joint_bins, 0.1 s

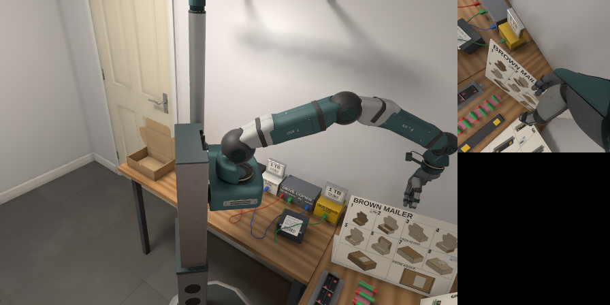R joints 11 56 55 67 -68, 668 -149 356, -31 -51 -80, 45 67 -59, 58, tips 15 14 125, 21 89 126, 4 83 125. Torso joints 868. Base. Camera -130 -758 1005, 17 82 -54, 98 -17 6

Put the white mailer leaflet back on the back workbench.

125 138 112 134 127 130 128 128 128 128 128 128 128 128 128 128 128 128 128
